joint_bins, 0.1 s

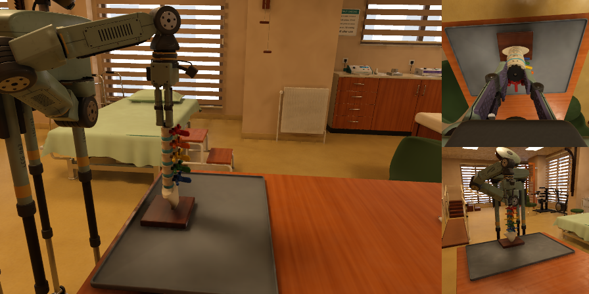R joints 77 115 -62 112 -56 104 37, 593 -80 304, 0 0 -100, -14 99 0, 28. Torso joints 620. Base. Camera 963 -841 501, -26 91 -32, 96 28 2

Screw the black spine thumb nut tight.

129 129 127 128 129 127 132 38 128 128 128 128
